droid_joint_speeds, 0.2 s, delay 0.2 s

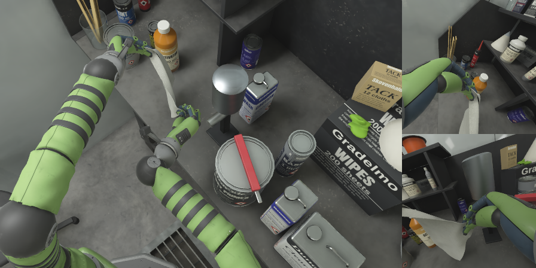R joints -13 72 70 91 -136 77 138, 611 337 206, 40 67 -63, 91 -35 21, 0, tips 14 35 146, 25 45 145, 6 46 144. L joints 111 -30 74 104 7 21 71, 631 513 303, 70 -9 -71, -4 -100 9, 0, tips 12 -36 146, 24 -44 145, 6 -58 143. Torso joints 500. Camera 344 -68 1182, 25 29 -92, 77 -64 0

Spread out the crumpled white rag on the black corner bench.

[0.00, 0.00, 0.00, 0.00, 0.00, 0.00, 0.00, 1.00, 0.000, 0.000, 0.000, 0.000, 0.000, 0.000, 0.000, 0.000, 0.000, 0.00, 0.00, 0.00, 0.00, 0.00, 0.00, 0.00, 1.00, 0.000, 0.000, 0.000, 0.000, 0.000, 0.000, 0.000, 0.000, 0.000, 0.000]
